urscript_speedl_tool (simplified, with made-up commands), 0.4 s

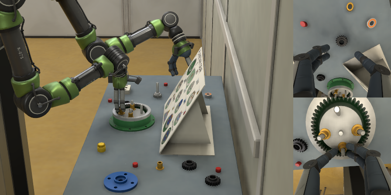R -116 786 1746, 0 100 0, -8 0 -100, 20, tips 0 -20 146, 12 18 147, -12 18 147. L 138 744 1984, 0 100 0, 71 0 -70, 59, tips 0 39 146, 12 -37 147, -12 -37 146. Base. Camera 852, -1 39 92, 100 2 0

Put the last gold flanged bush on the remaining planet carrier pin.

right: speedl(in_tool([-0.001, 0.000, -0.023, 0.00, 0.00, 0.00]), a=5)
right: rq_move(207)
right: set_thumb([0.000, 0.000, 0.000])
right: set_index([0.000, -0.002, 0.000])
right: set_middle([0.000, -0.005, 0.000])
left: speedl(in_tool([0.000, 0.000, 0.000, 0.00, 0.00, 0.00]), a=5)
left: rq_move(134)
left: set_thumb([0.000, 0.000, 0.000])
left: set_index([0.000, 0.000, 0.000])
left: set_middle([0.000, 0.000, 0.000])
set_base([0.000, 0.000, 0.000])
